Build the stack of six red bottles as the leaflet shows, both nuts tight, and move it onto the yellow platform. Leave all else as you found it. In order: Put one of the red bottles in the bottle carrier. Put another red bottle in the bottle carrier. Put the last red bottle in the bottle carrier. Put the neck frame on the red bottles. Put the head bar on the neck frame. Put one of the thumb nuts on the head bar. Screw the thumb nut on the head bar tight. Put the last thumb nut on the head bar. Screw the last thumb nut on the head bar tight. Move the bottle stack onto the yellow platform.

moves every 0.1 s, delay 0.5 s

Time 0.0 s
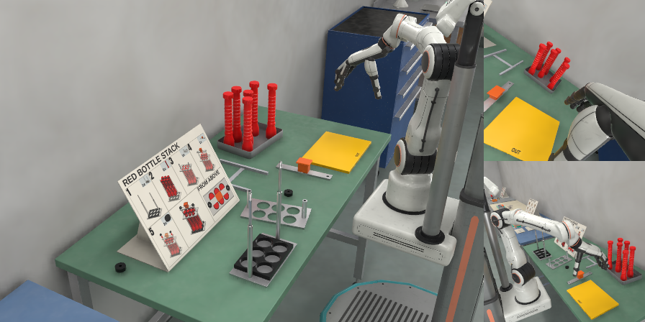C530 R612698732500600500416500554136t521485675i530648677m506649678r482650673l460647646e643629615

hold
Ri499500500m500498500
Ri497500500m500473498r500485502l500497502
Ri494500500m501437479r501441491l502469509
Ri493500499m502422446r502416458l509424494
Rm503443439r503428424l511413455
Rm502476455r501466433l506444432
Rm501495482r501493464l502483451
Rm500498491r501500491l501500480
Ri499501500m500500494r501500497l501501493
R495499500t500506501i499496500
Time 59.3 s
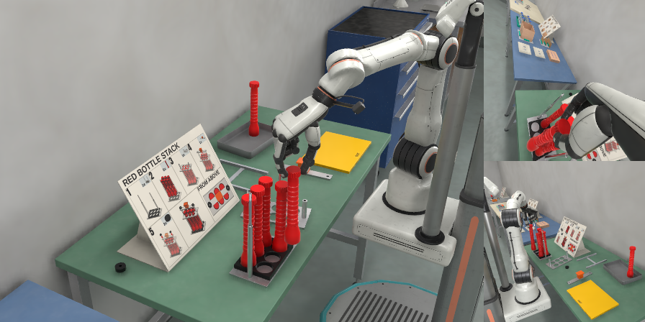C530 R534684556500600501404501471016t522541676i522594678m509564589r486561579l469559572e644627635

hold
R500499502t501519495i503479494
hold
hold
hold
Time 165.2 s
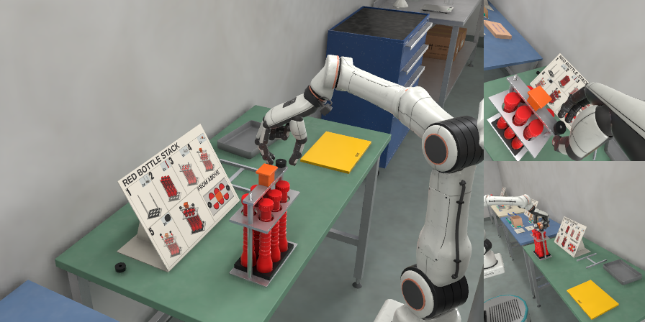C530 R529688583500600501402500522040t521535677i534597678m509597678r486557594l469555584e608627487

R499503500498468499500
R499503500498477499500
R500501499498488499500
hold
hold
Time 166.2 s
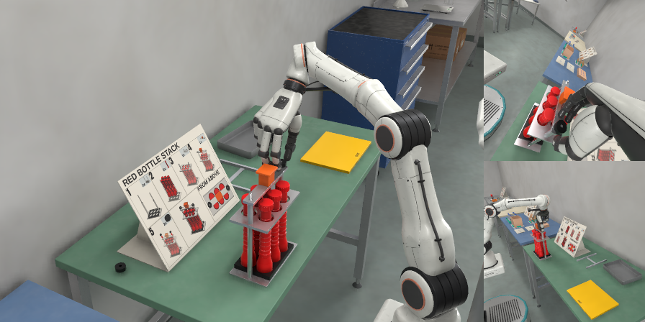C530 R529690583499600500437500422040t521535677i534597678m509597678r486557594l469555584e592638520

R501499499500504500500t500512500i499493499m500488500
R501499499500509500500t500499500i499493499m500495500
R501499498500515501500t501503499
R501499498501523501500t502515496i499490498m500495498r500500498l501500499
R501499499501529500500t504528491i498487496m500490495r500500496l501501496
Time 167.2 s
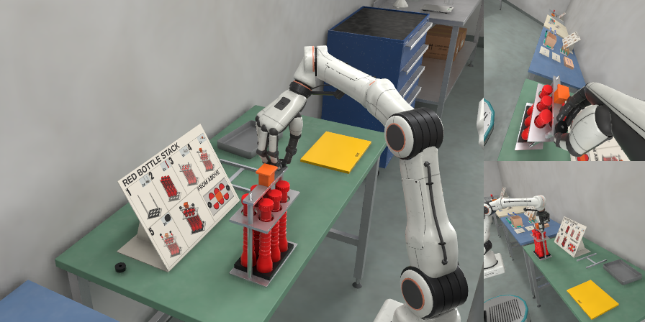C530 R529690582501600499416501446022t520542677i534586679m509587678r486557593l470555584e596634513

R501499498503535501500
R501499498503533500500i496483494r500501496l500501497
R501499498502530500500
R501499499502528500500t507532489r500501496l500501497
R501499498501527499500
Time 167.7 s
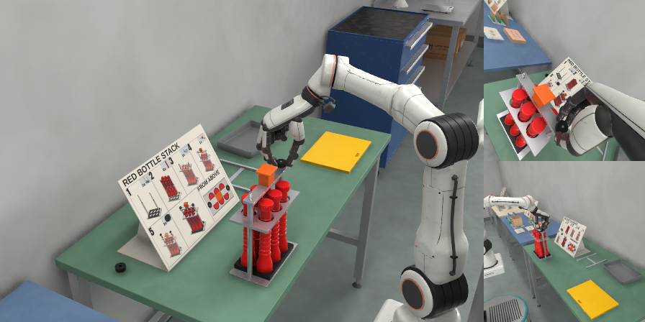C530 R529690583501600498401501516020t519544677i535585678m508586677r486558586l470557578e605628492

R501499498501527499500r499502498l500501498
R501499499501528499500
R500499498501528499500
R500499499501529499500
R500499499501530499500
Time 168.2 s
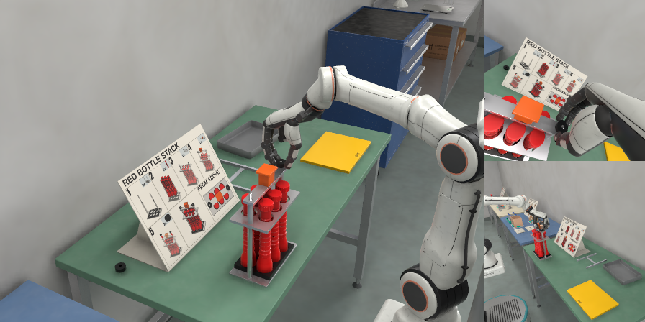C530 R529690583500600499427501568020t520545677i535586679m509586678r486559581l469559573e612627478

R500499499500534499500
R500499499500539499500t505530490r500501499
R500499499500541498500
R500499499499541498500
R500500499499541498500
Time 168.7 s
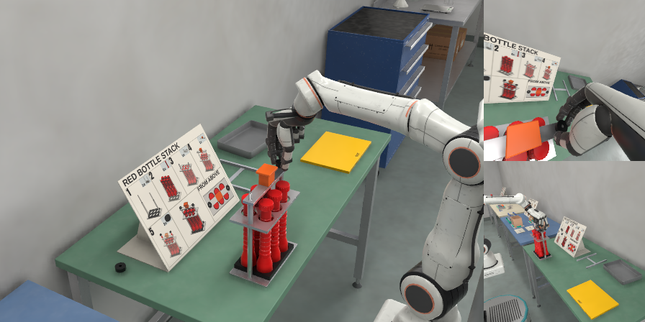C530 R529690582499600500472500596020t521545677i535586679m509586678r485560580l469559572e615627476

R500500499499542498500
R500499499499542499500
R501499499499541499500t503529490m500489495
R501499500498536499500
R500499500498528499500
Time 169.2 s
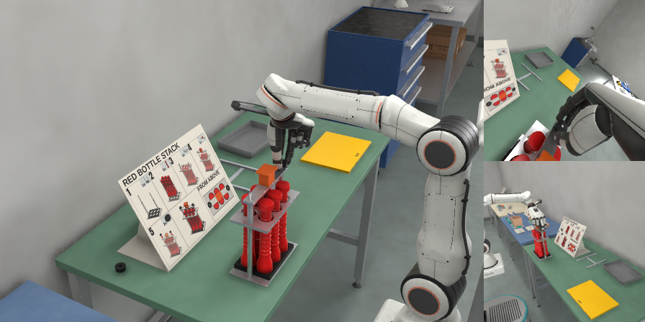C530 R529690582499600501537500593020t522545677i535587679m509586678r486561579l469559572e604627486

R501499500499517499500i496483494
hold
R501499499499501500500
hold
Rt502526492i497484495m499490496
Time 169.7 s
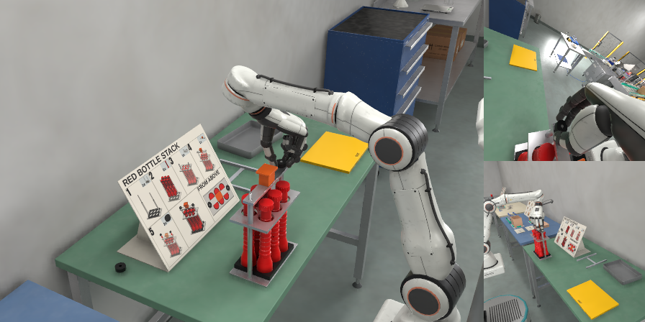C530 R529690582500600501593500538020t522544677i535586679m509585678r486561579l469559572e584633501

R501499499500499500500t501512497i499493498m500495498
R501499499500497500500t500499500i500501500m501500500
R501499499500494500500t500499500m500501500
R501499500500491500500t500498500i499501500m500502500
R501498500500484500500t499498500i499502500m500502500
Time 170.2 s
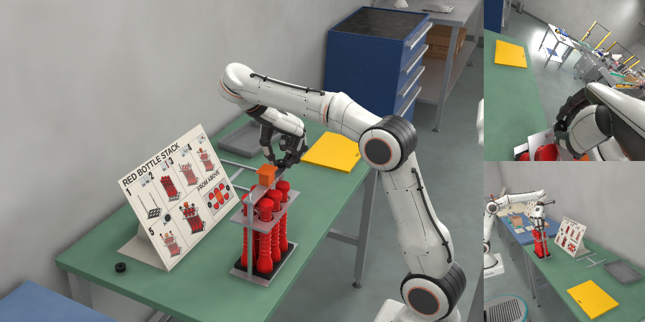C530 R529690582500600500596500528020t522545677i534587679m509585678r486561579l469559572e580636505

R501497499500475500500t500497500i500503500m500504500
R501496499500467501500t499492500i500511499m500510500r500498506l501498505
R501495499500461501500t500494499i500508499m500511499r500498505l500498505
R501496499501459501500i499505499m500507499r500497510l501497508
R501497499501458502500m500501500r500500506l500499505
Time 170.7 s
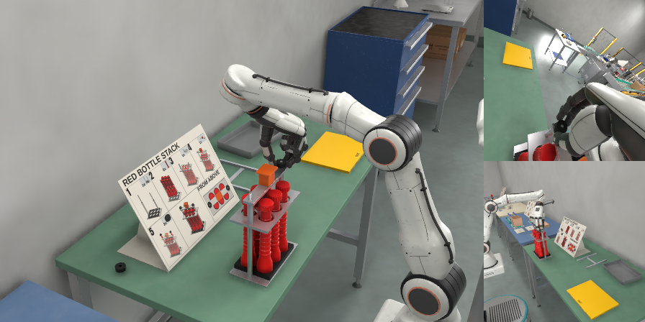C530 R529690582501600500592499539025t522542677i534589679m509588678r486561579l469559572e582634503

R502498499501457502500i500499500r500500505l500500504
R502498499501457502500t500500501r500500503l500500502
R501498499501460502500r500499504l501500502
R501498500501463502500t500501500r500499502l501500502
R502498500501465502500r500499502l501500502
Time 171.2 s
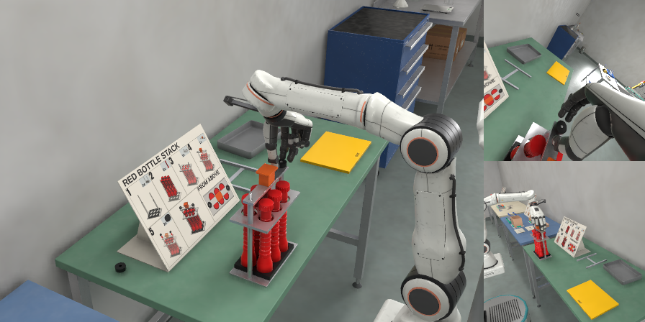C530 R529689582502600499554500584042t522535676i534598678m509599677r486558586l469557577e597628491

R502498500501469502500l500499502
R502498500500471502500
R501499500500472502500
R501499501500472502500
R501499500500472501500
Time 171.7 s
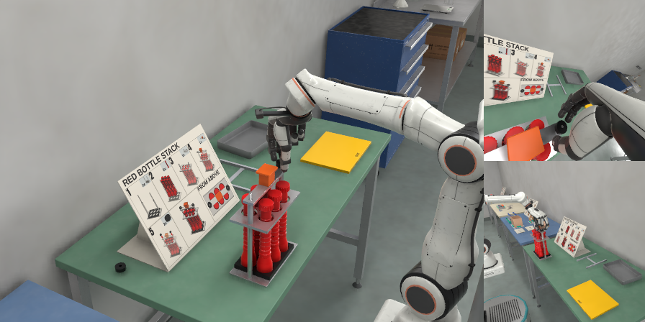C530 R529689582502600499473502596040t522535677i534597678m509598678r486557593l470556583e613627479

R501499500500472501500
R501500500499471501500
R501500501499471501500
R501500501499469501500
R501500500498465501500
